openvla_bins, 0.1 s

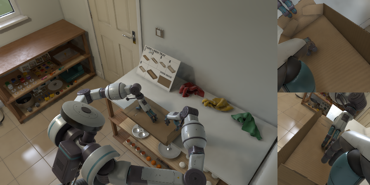R 250 249 1680, 6 71 70, -70 -47 53, 62, tips 22 19 153, 30 98 155, 6 104 154. L 58 195 1920, 7 71 70, -70 -47 54, 119, tips 22 44 130, 30 -159 130, 6 -160 131. Base. Camera 2293, -6 -71 -71

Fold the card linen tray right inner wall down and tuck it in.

126 127 129 128 128 128 175 128 126 128 128 128 128 128 128 128 128 128 128 128 128 128 255 128 128 128 128 128 128 128 128 128 128 128 128
